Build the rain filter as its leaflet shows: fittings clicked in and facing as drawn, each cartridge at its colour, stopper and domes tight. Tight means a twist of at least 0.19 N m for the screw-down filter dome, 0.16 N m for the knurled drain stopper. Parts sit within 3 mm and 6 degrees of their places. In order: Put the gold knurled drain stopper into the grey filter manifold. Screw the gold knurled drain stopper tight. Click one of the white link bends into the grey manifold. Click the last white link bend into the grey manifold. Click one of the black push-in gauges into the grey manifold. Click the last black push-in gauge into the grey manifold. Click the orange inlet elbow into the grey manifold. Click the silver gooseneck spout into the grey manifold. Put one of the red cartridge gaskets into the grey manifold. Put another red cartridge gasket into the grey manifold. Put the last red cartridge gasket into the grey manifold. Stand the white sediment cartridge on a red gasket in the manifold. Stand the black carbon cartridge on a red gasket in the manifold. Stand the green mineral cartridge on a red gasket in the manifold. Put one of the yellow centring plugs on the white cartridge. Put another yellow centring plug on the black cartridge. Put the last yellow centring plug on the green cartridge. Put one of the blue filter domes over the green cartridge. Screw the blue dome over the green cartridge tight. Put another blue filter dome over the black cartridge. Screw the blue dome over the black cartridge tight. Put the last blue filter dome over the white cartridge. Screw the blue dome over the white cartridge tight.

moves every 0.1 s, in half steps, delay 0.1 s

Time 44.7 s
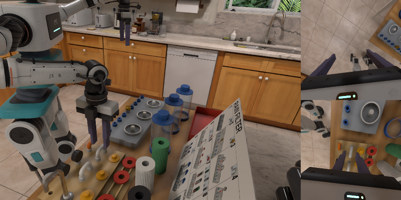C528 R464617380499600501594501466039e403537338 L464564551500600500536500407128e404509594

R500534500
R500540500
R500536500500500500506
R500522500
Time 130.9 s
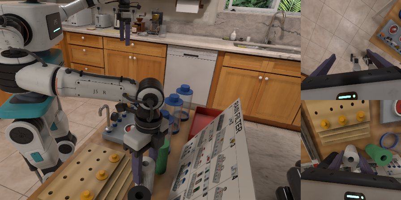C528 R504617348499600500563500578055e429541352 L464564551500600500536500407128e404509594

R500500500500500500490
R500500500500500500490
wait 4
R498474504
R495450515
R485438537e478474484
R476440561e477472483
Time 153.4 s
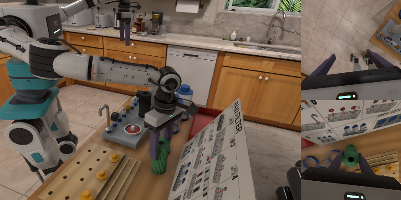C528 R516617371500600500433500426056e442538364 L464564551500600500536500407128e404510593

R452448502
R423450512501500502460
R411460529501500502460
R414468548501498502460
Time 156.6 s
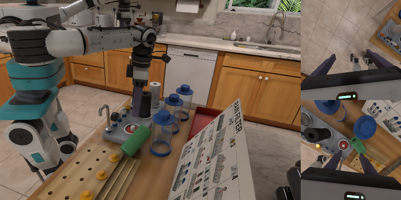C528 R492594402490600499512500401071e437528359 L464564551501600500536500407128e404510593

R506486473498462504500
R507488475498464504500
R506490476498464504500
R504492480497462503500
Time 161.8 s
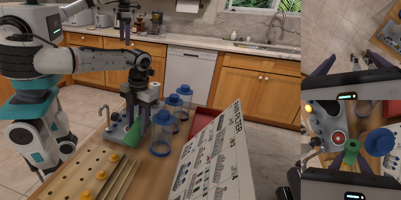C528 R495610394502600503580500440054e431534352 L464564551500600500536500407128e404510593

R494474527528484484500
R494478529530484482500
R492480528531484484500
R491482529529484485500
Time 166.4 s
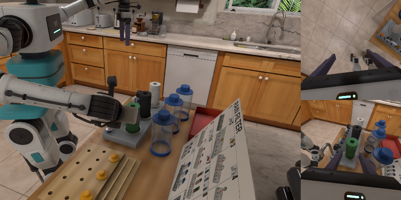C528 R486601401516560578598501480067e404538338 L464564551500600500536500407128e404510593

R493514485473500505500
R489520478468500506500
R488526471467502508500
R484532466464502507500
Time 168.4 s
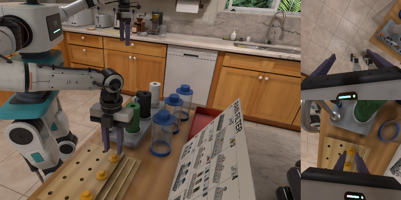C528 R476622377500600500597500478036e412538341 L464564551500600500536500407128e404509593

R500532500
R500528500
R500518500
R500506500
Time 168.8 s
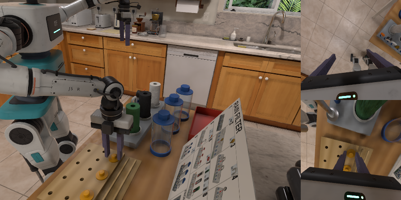C528 R475629377500600500597500477036e413539342 L464564551500600500536500407128e404509593

hold
hold
R500500500500500500464
hold
hold
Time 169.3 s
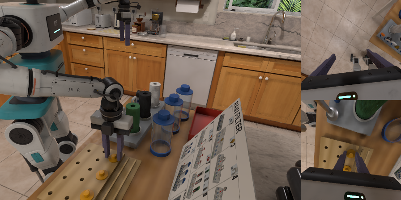C528 R475629377500600500597500478034e413540342 L464564551500600500536500407128e404509593

hold
R500500500
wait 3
R500472500
R501440502
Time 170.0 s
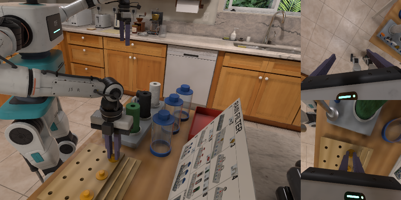C528 R475629377500600500597500478016e413540342 L464564551500600500536500407128e404509593

R501412507
R499400514
R502398530
R505402543
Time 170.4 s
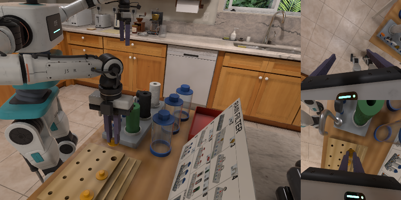C528 R476609379500600500597500477016e411537341 L464564551500600500536500407128e404509593

R511412562e544480520 Le502500499
R517426578e556478528
R522444589e569478540
R527460598
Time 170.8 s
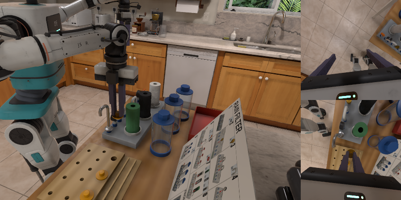C528 R479591394500600500597500477016e419533345 L464564551500600500536500407128e404510593

R533472602
R535480602
R537488603
R539494603
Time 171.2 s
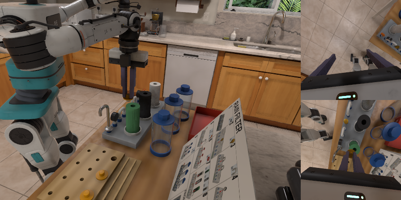C528 R486585416499600499597501477016e436530357 L464564551500600500536500407128e404510593

R541500602
R544502602e553490586
R545504601e547490591
R547506600e541494596
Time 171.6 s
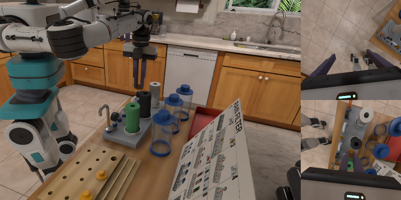C528 R495585438499600500597501477016e450528376 L464564551500600500536500407128e404509593

R548508598
R550510597
R552512593
R549512587
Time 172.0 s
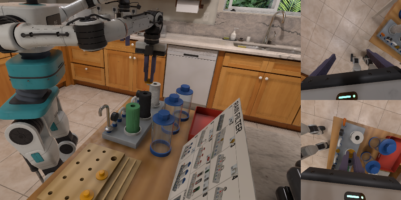C528 R505587460499600500597501477016e458528399 L464564551500600500536500407128e404509593

R538512565
R526514539
R514510517
hold
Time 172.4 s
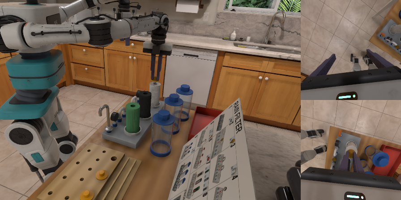C528 R512590472499600500597501477016e459529419 L464564551500600500536500407128e404509593

hold
hold
hold
R500510500
R500520500
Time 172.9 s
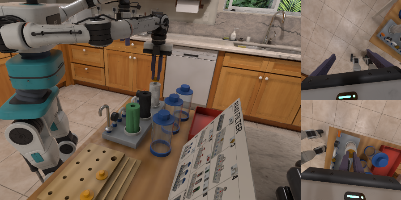C528 R513590472500600500597500478016e459529420 L464564551500600500536500407128e404510593

R499524498
R499520498
R500512500
hold
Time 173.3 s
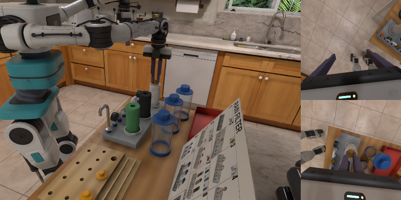C528 R512594472500600500597500478016e460531419 L464564551500600500536500407128e404510593

hold
R500502500500500500520
hold
hold
hold
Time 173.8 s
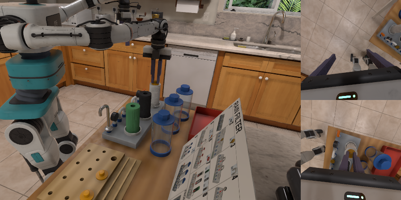C528 R512594472500600500597500478019e460532419 L464564551500600500536500407128e404510593

hold
hold
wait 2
R500484497
R499470490
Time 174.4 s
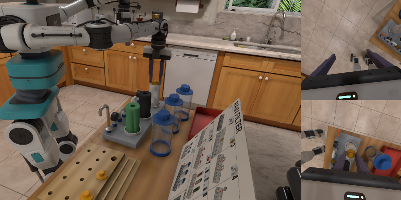C528 R512594472500600500597500478036e460531419 L464564551500600500536500407128e404510593

R494468466e501476462
R487476437
R484484411
R477490398
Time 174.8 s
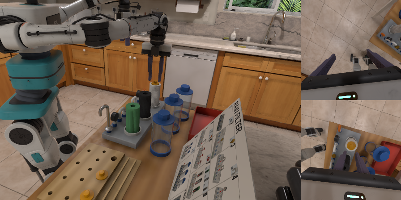C528 R511588462501600500597499478036e460528410 L464564551500600500536500407128e404510593

R472496392
R468500393
R466502394e464504401
R464506394500500503500e457502405
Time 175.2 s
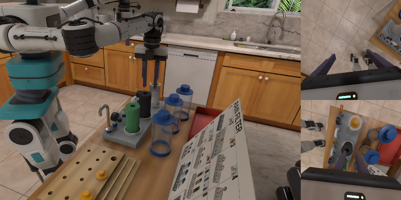C528 R504587439501600500597499477036e455529386 L464564551500600500536500407128e403510593

R462508395e452506412
R462510395e446510417
R461510397e440506422
R459512398
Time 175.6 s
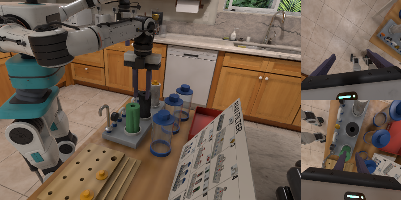C528 R496589416500600500597500477036e444530366 L464564551500600500536500407128e403509594

R457514399
R457520399
R457522402
R456526403
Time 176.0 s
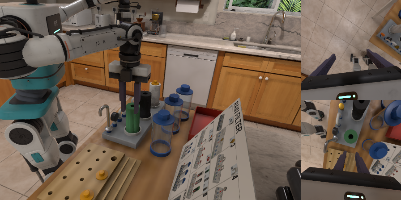C528 R487593394500600500597500477036e429532351 L464564551500600500536500407128e403510593

R456532403
R456538406498502501500
R457546410
R456556416
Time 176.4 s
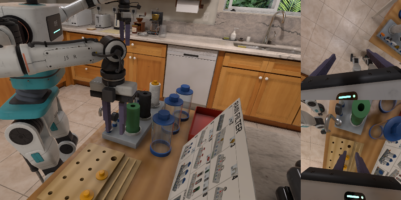C528 R477600373500600500597500477036e411535341 L464564551500600500536500407128e403510593

R463570426
R471580443500500500500
R483574465
R491560484
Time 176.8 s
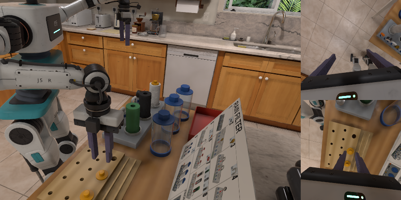C528 R469616359499600500597501477036e399536337 L464564551500600500536500407128e403510593

R497532497
R500510500
hold
hold
R501514502
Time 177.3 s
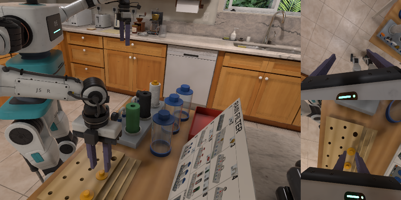C528 R469622358500600500597500477036e399536337 L464564551500600500536500407128e404510593

R503528503
R501532502
R500528500
R500516500
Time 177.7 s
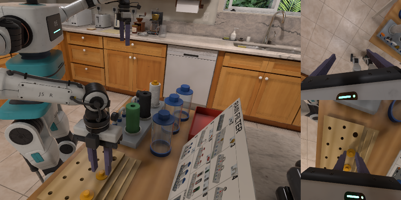C528 R469627358500600500597500477036e401537337 L464564551500600500536500407128e404510593

hold
hold
R498500501500500500464
hold
hold
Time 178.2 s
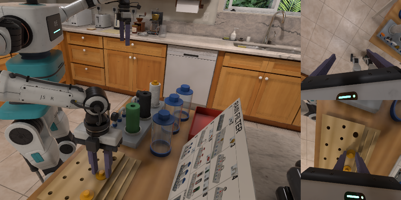C528 R469629358500600500597500477036e401537338 L464564551500600500536500407128e404510593

hold
hold
hold
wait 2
R500472500
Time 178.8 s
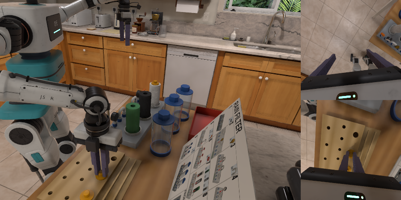C528 R469629358500600500597500477016e401537337 L464564551500600500536500407128e404510593

R501442502
R504416510
R504404523
R508404540
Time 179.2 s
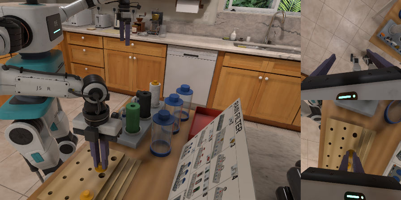C528 R469618359500600500597500477016e399536337 L464564551500600500536500407128e404510593

R512412556
R516424571
R518436582e557490517 Le500500500
R522450592
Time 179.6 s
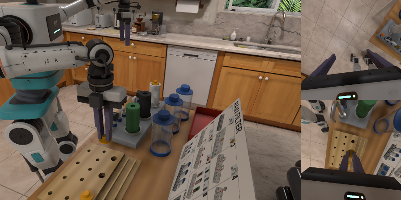C528 R472598371500600500597500477016e404535338 L464564551500600500536500407128e404510593

R527458595
R527470598
R531476600
R533484602e575486549
